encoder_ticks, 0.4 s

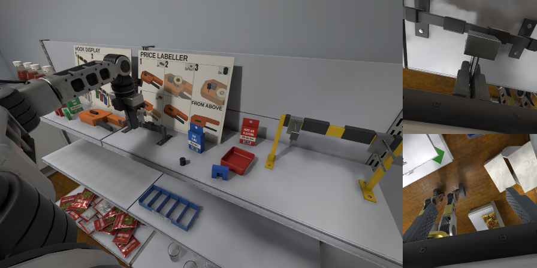R joints 134 67 -105 93 -71 115 -152, 389 -384 244, 0 0 -100, 0 -100 0, 110. L joints 100 87 -92 73 88 -96 -1, 367 606 71, 3 1 -100, 21 -98 -1, 4. Torso joints 483. Base. Head 41 32. Camera 108 58 378, 64 55 -53, 65 -76 0
3575,2807,850,3102,1240,3351,316,110,3181,3034,1002,2884,3050,961,2036,4,483,0,0,2048,2509,2413

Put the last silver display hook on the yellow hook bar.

3575,2807,850,3102,1240,3351,316,110,3199,3009,1051,3018,3063,889,2194,0,483,0,0,2048,2508,2413
